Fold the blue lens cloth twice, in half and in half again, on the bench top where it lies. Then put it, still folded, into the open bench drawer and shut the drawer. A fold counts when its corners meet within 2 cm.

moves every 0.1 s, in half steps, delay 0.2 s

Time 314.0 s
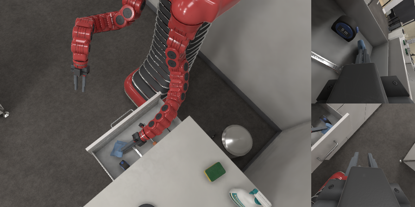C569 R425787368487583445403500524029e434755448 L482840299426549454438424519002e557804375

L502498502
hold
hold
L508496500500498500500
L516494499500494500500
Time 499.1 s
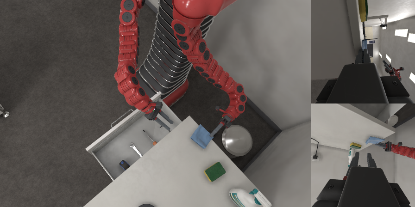C569 R543775320572557461546503589025e488748395 L604809316430502429498400498003e619789396

L497468505518498483500
L497464505521498479500
L495462505527498476500
L493460505527500476500
L492460503527500476500
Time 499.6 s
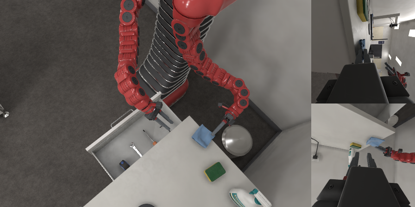C569 R543775320572557461546503589025e488748395 L604803316432521430485402485003e616788400

L490460501525498476500
L488458502525498476500
L486454502525498476500e517440490
L488454504525500478500e522430487
L486454502525500478500e524422485
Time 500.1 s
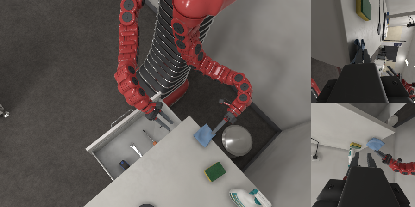C569 R543775320572557461546503589025e488748395 L601795316440547435468412465003e616780399

L486454502523500479500e520420481
L484454502522500481500e515420480
L482452504518500483500e512424482
L482452504516500486500e510426483
Re500498500 L485452506514500486500e505426479
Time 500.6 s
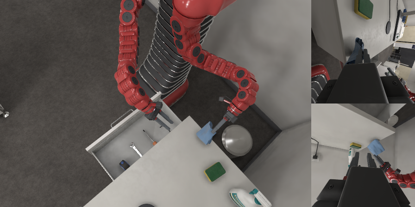C569 R543775320572557461546503589025e488748395 L599786316450567445455426451003e620764397

L484450504515502488500
L482452504515500488500
L482454504515500488500
L488466504
hold
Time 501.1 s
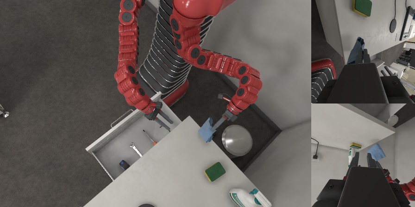C569 R543775320572557461546503589025e488748395 L595776317457577453448436443003e622749393

hold
hold
hold
hold
hold
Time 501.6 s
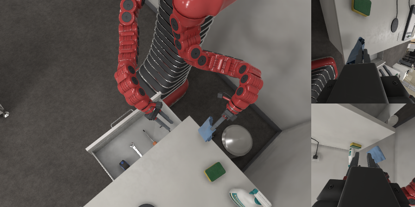C569 R543775320572557461546503589025e488748395 L594773317459580455446440441003e621744389

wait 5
R458496506503510506500 L482496500
R415494510506518511500 L464494499
R378492510508526515500 L447492497
R371492514510526515500 L443492500
R370494512512526515500 L445492497
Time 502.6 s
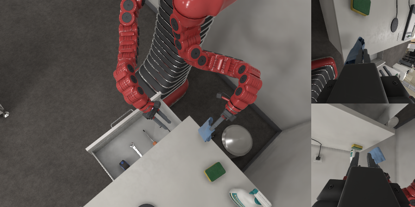C569 R537775321569560458550503587025e486749397 L592773317459580455446440441003e621744389

R370494512512526515500 L445492497
R370494512510528515500 L445492495
R369494514510528517500 L443492496
R369496514510528517500 L441494496
R373500513510526517500 L435494497
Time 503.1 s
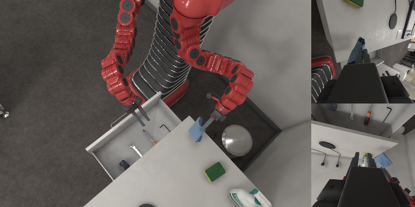C569 R510774323553569451566503575025e476749401 L579772316460580455446440441003e617743387

R388504511512526513500 L421496495500502500500
R411504510512526511500 L404496491
R424504508511526509500 L391496488500504502500
R431508509511524509500 L387498487500504502500
R435510509511522507500 L389498487500504502500
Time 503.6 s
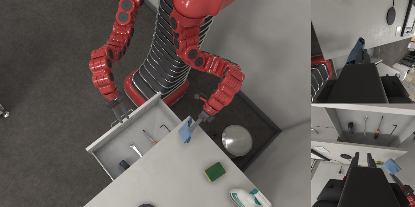C569 R485774326535578448579505561025e467746403 L564772314460580456446440441003e611742382

R435512511511522507500 L389498487
R435512511509524507500e492494499 L389498489498504500500e432504445
R437512511509524509500 L388498489
R443510510509524509500 L388500489498504500500
R445508508509524509500 L389500487
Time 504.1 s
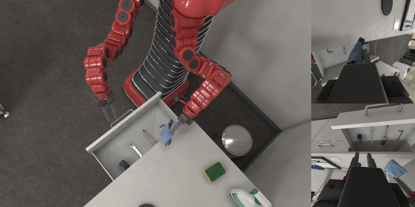C569 R470777327523583450588505547025e464744403 L540772311458580457445440442003e599741371

R450508507509522507500 L389504487500504500500
R452508506509520507500 L393506484500504500500
R459508508509516505500 L397510482500506500500
R464506505 L400512479498506500500
R466504505504508501500 L404516479498508500500
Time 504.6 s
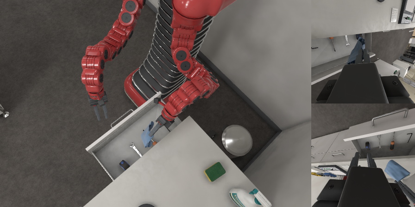C569 R458779329510588453595507532025e462742403 L516773308457580458443440444003e581742360

R472504504502506502500 L404518479498508500500
R476504503502506502500 L404520479498508500500e405528472
R480504503502506502500 L406522476498506500500e402530477
R482504500504506499500 L408528478498508498500
R484504500504506499500 L414536477498508498500
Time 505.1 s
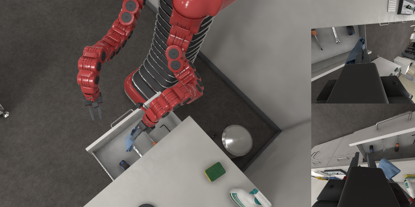C569 R452781329506589456596507526025e460741402 L494777302454580461440440447003e562746353

R486504502504506499500 L423546480498506498500
R490500501 L435554483498504500500
L449560485
L464566487
L475572491
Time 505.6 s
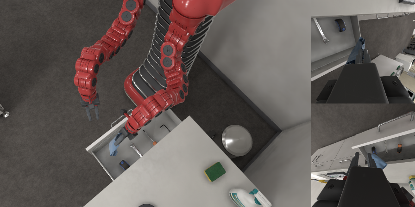C569 R448783329504591458597506522025e460739401 L476785298452580464437440451003e543752351

L481572493
L485574494
L487574494
L487574496
L489576495
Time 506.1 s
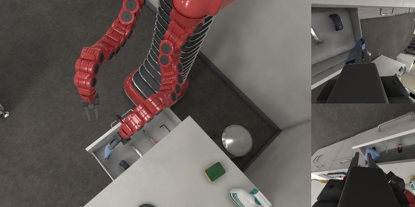C569 R448783329504591458597506522025e460739401 L469801295452580464437440451003e536761353

L487576496
L487572496
L494552497
hold
hold
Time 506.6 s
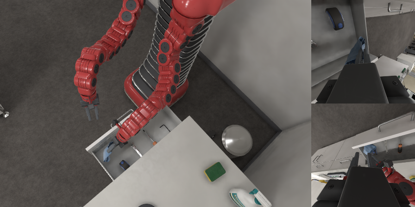C569 R448783329504591458597506522025e460739401 L465817294452580464437440451003e531769356

hold
hold
hold
hold
hold
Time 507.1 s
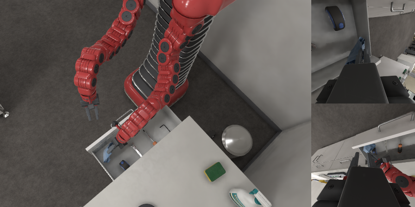C569 R448783329504591458597506522025e460739401 L465821293452580463437440451003e530771357

L503512504
L505526503
L509538505
L513536504498500500500
L519530507496500503500
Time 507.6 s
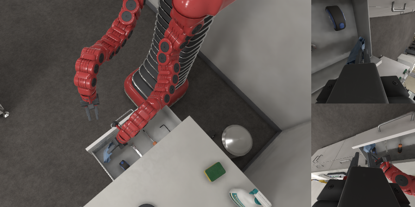C569 R448783329504591458597506522025e460739401 L465823294452580464437440451003e530772357

L525524509495500505500
L530522510495500507500
L530522510495500507500
L527522508495500507500
L525518509493500507500
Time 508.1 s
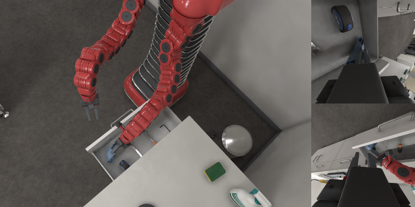C569 R448783329504591458597506522025e460739401 L469830295451578462438437452003e535777360

L525518509493500509500
L525518509493500509500
L523518509493502509500
L521518509493502509500
L519518507493500509500
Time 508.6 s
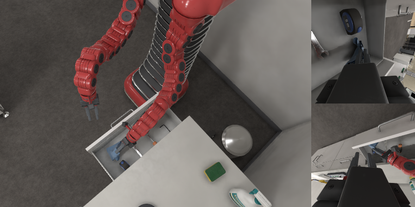C569 R448783329504591458597506522025e460739401 L475835296446574459442432455003e543783364

L519516507493500509500
L515512508
hold
hold
hold
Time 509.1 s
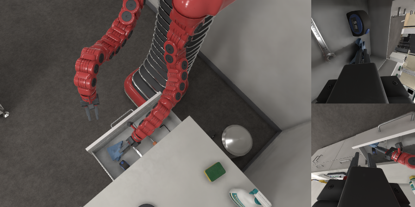C569 R448783329504591458597506522025e460739401 L480839297442568456446427458003e548788368

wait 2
L504502501498500502500
L510508503497500505500
L515514504495498507500
L515516504493498507500
L515516506493500507500
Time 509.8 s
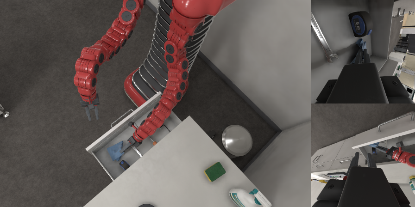C569 R448783329504591458597506522025e460739401 L481840297441567455447426459003e549789369

L515516504493500507500
L515516504495500507500
L513516504495500507500
L511516505495500505500
L511514505495500505500
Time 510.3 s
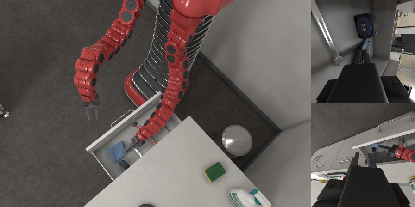C569 R448783329504591458597506522025e460739401 L484844297437562452451421462003e552793373

L511512505495500507500
L509512505495500507500
L507512505495500507500
L506512503495500505500
L506508503497500505500
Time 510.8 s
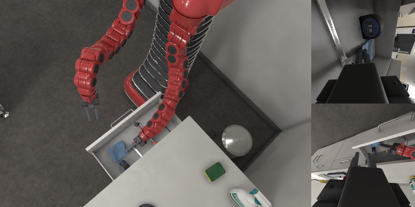C569 R448783329504591458597506522025e460739401 L486848298435557450455418465003e553797376

hold
hold
hold
L500496502500500500515
L500494502
L502492502
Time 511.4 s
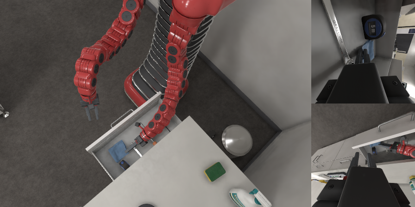C569 R448783329504591458597506522025e460739401 L487850298433554449457416467003e553800377

hold
hold
hold
L505496505
L511496509
L518496512
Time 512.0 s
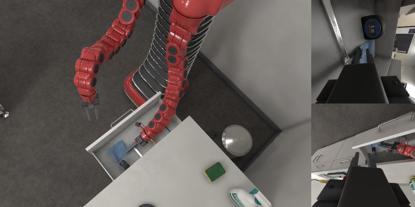C569 R448783329504591458597506522025e460739401 L487849298433555449457416467018e553799377

L518496514
L520496513
L520496513
L518496512498500500500
L514496510
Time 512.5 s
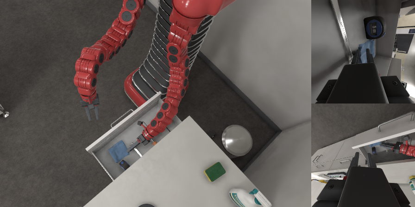C569 R448783329504591458597506522025e460739401 L491849300433555449457416466018e556800379

hold
hold
hold
L501484504502500498517e511486490
L499472506505500495500e516476488
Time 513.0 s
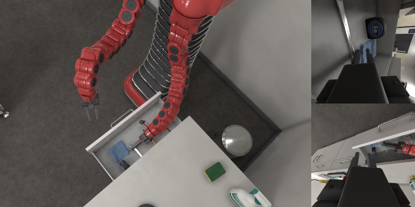C569 R448783329504591458597506522025e460739401 L493849302433554449457416467018e558800381

L497460508509498491500e518464481
L495460507513494490500e509462479
L495460505521490491500
L498464500527484490500
L500462500533480489500
